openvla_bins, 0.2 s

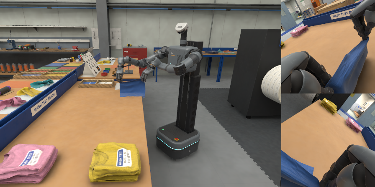R -196 -124 1721, -1 97 26, -14 25 -96, 0, tips 12 47 122, 23 46 124, 6 55 128, -13 48 121. L 27 -138 1722, -27 88 39, 58 -17 79, 0, tips 16 -46 121, 24 -58 125, 6 -55 124, -13 -49 121. Base. Camera 606, 1 -94 -35

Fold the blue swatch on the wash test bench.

128 130 137 130 127 129 0 128 128 128 128 128 128 128 128 128 128 128 128 128 130 137 129 127 126 0 128 128 128 128 128 128 128 128 128 128 128 128 128 128 128
